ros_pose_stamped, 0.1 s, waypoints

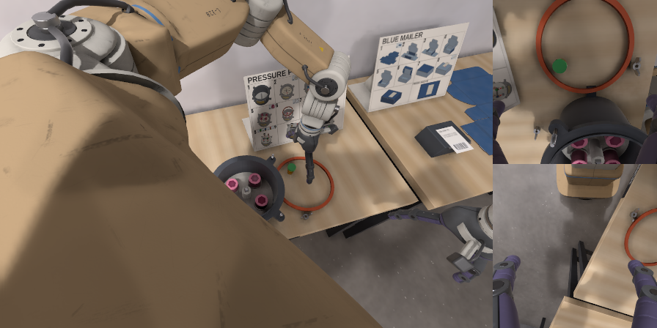R 399 -93 298, 0 0 -100, 0 100 0, 126, tips 0 -74 146, 0 74 147. L 399 258 170, -1 0 -100, -34 -94 0, 126, tips 0 89 136, 0 -89 137. Base. Head 55 60. Camera 55 56 760, 28 41 -87, 82 -57 0
right_pose: {position: {x: 0.3987, y: -0.0933, z: 0.2976}, orientation: {x: 0.000, y: -1.000, z: 0.001, w: 0.001}}
right_gripper: {position: 0.1261}
right_thumb: {thumb_x: 0.0000, thumb_y: -0.0744, thumb_z: 0.1461}
right_index: {index_x: 0.0000, index_y: 0.0736, index_z: 0.1467}
left_pose: {position: {x: 0.3993, y: 0.2582, z: 0.1702}, orientation: {x: 0.985, y: -0.173, z: -0.003, w: 0.000}}
left_gripper: {position: 0.1261}
left_thumb: {thumb_x: 0.0000, thumb_y: 0.0893, thumb_z: 0.1361}
left_index: {index_x: 0.0000, index_y: -0.0890, index_z: 0.1369}
base: {forward: 0.0000, left: 0.0000, turn_left: 0.000}
head: {pan: 0.959, tilt: 1.046}

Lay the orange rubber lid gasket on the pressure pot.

right_pose: {position: {x: 0.3991, y: -0.0933, z: 0.2975}, orientation: {x: 0.000, y: -1.000, z: 0.000, w: 0.000}}
left_pose: {position: {x: 0.4317, y: 0.2216, z: 0.1313}, orientation: {x: 0.985, y: -0.174, z: 0.002, w: 0.000}}
left_thumb: {thumb_x: 0.0000, thumb_y: 0.0891, thumb_z: 0.1361}
left_index: {index_x: 0.0000, index_y: -0.0892, index_z: 0.1369}
base: {forward: 0.0004, left: -0.0002, turn_left: 0.000}
head: {pan: 0.954, tilt: 1.046}
